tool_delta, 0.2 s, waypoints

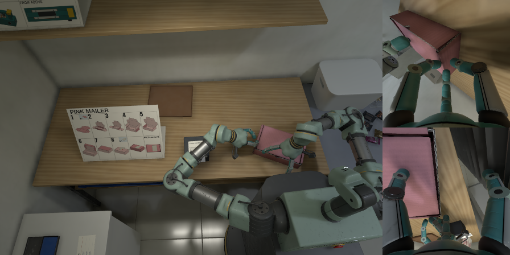R 376 1104 464, -16 99 -3, -78 -14 -61, 142, tips 0 -83 146, 71 41 147, -71 41 147. L 263 1124 569, 77 62 15, -61 78 -12, 20, tips 0 18 146, 12 -13 146, -16 -9 146. Base. Camera 1192, -3 86 50, 100 4 0

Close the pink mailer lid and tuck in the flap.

R497489502498502491500t500505502i500500500m500500500 L497512507497499500502t500499500i491538482m500501500 B500500500
